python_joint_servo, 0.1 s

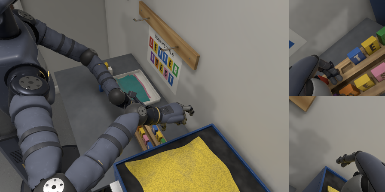R joints 69 89 -76 126 32 -41 64, 529 -364 333, 42 1 -91, 91 2 42, 96, tips 15 -12 123, 24 106 124, 7 106 126, -10 40 66, -22 39 59. L joints 51 -4 -86 82 14 -88 86, 474 -139 95, -1 0 -100, -100 -2 1, 25, tips 15 -27 125, 23 -66 125, 7 -67 126, -10 -41 66, -21 -39 60. Torso joints 745. Base. Camera 179 -794 1011, 30 63 -72, 92 -40 4
right.servo_j([1.201, 1.549, -1.334, 2.201, 0.564, -0.717, 1.119])
right.gripper.move(0.096)
right.move_thumb(0.015, -0.012, 0.123)
right.move_index(0.024, 0.106, 0.124)
right.move_middle(0.007, 0.106, 0.126)
right.move_ring(-0.010, 0.040, 0.066)
right.move_little(-0.022, 0.039, 0.059)
left.servo_j([0.889, -0.070, -1.501, 1.433, 0.245, -1.533, 1.504])
left.gripper.move(0.025)
left.move_thumb(0.015, -0.027, 0.125)
left.move_index(0.023, -0.066, 0.125)
left.move_middle(0.007, -0.067, 0.126)
left.move_ring(-0.010, -0.041, 0.066)
left.move_little(-0.021, -0.039, 0.060)
torso.move(0.745)
base.move(0.000, 0.000, 0.000)

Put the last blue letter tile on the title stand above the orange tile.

right.servo_j([1.201, 1.548, -1.333, 2.202, 0.564, -0.719, 1.119])
right.move_index(0.024, 0.106, 0.125)
right.move_little(-0.021, 0.039, 0.059)
left.servo_j([0.889, -0.047, -1.503, 1.469, 0.247, -1.533, 1.495])
left.gripper.move(0.026)
left.move_thumb(0.015, -0.025, 0.125)
left.move_index(0.023, -0.068, 0.125)
left.move_middle(0.007, -0.069, 0.126)
left.move_little(-0.021, -0.039, 0.059)
